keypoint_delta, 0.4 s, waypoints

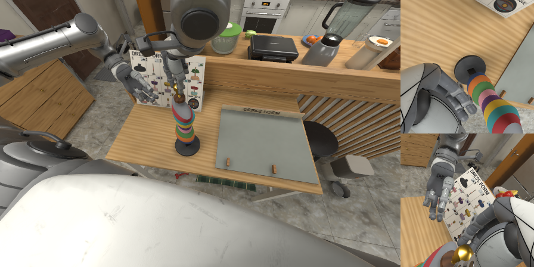R -66 265 322, -1 100 -3, -46 2 89, 20, tips 15 32 135, 26 68 136, 6 68 137, -11 44 71. L -179 356 386, 78 10 -62, 5 -99 -9, 27, tips 14 -24 135, 25 -68 137, 7 -66 137, -11 -43 72. Base. Camera 655, 0 86 52, 100 0 0

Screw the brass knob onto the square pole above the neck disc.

R500505500494501512507500486t503515496i498491497m501495498r500500500 L500500500501496500500505500t500500500i500500500m500500500r500500500 B500500500
